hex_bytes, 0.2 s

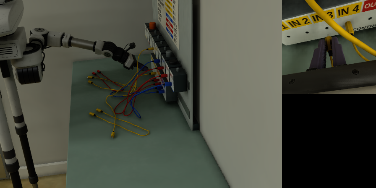R -25 793 1963, 81 57 11, 14 -1 -99, 13. Base. Camera 871, -3 43 90, 100 6 0

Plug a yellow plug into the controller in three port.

8007FE84D800800800FFF800800800
